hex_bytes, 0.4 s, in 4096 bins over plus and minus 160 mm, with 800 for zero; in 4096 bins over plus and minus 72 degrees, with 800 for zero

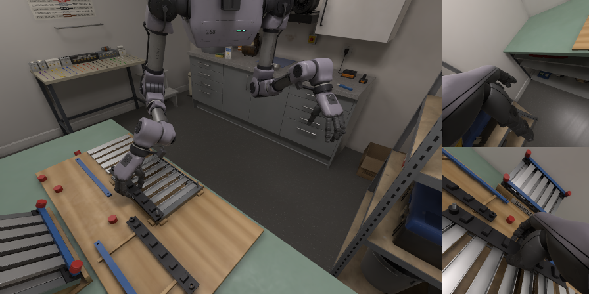R -298 579 519, -2 100 0, -67 -1 -75, 28, tips 15 26 124, 23 70 125, 5 70 125, -12 43 55, -28 40 51. L 378 421 680, 0 100 0, -32 0 95, 96, tips 15 12 123, 26 -105 124, 5 -106 125, -16 -106 122, -40 -102 103. Base. Camera 634, 1 60 80, 100 -2 0

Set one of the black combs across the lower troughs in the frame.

80E7FF82E80980A7FEDBE7EF7F480B800800800800800800800800800800800800800800800800800800000800800800800800800800800800800800800800800800800800800
